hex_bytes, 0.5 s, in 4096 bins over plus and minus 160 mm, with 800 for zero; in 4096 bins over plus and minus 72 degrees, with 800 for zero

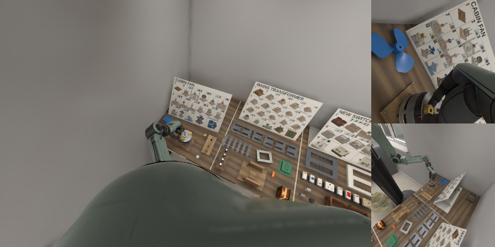R -43 892 478, 42 90 -14, 31 1 95, 6, tips 20 38 149, 21 73 150, 8 53 82, -13 49 73. Base. Head -17 57. Camera 1001, 0 84 54, 100 0 0

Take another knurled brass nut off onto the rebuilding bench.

80B8027F6744800690EF87F97438337E68A98348018028118007F1810800800800800800
